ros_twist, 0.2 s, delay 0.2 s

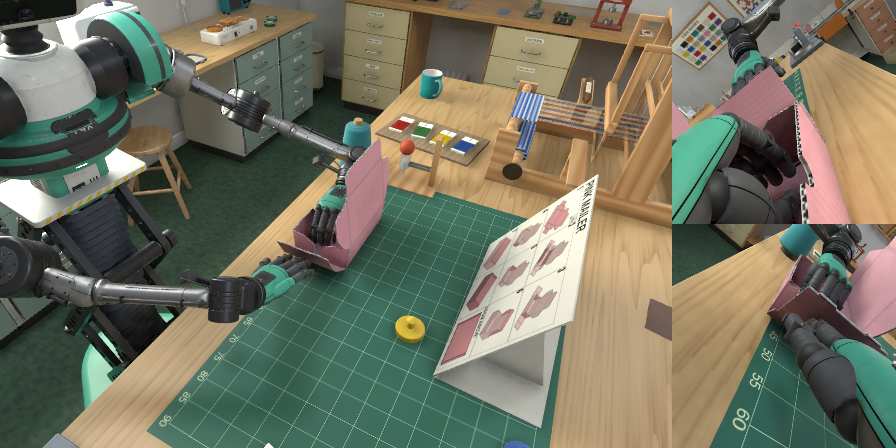R 534 41 902, -2 24 -97, -9 97 24, 29, tips 55 104 74, 27 143 97, 3 152 105, -18 145 97, -40 123 85. L 506 264 898, 6 -46 -89, -11 88 -46, 12, tips 16 -39 121, 21 -65 125, 4 -66 125, -12 -67 122, -28 -69 109. Base. Camera 949 -414 1615, -39 66 -64, 85 53 3

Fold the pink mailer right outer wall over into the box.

right_twist: {linear: {x: 0.000, y: 0.000, z: 0.000}, angular: {x: 0.00, y: 0.00, z: 0.00}}
right_gripper: {position: 0.027}
right_thumb: {thumb_x: 0.000, thumb_y: 0.000, thumb_z: 0.000}
right_index: {index_x: 0.000, index_y: 0.000, index_z: 0.000}
right_middle: {middle_x: 0.001, middle_y: -0.010, middle_z: 0.005}
right_ring: {ring_x: 0.000, ring_y: 0.000, ring_z: 0.000}
right_little: {little_x: 0.000, little_y: 0.000, little_z: 0.000}
left_twist: {linear: {x: 0.001, y: 0.008, z: 0.012}, angular: {x: 0.02, y: 0.00, z: 0.00}}
left_gripper: {position: 0.032}
left_thumb: {thumb_x: 0.000, thumb_y: 0.021, thumb_z: 0.004}
left_index: {index_x: 0.000, index_y: 0.000, index_z: 0.000}
left_middle: {middle_x: 0.000, middle_y: 0.000, middle_z: 0.000}
left_ring: {ring_x: 0.000, ring_y: 0.000, ring_z: 0.000}
left_little: {little_x: 0.000, little_y: 0.000, little_z: 0.000}
cmd_vel: {linear: {x: 0.000, y: 0.000}, angular: {z: 0.00}}
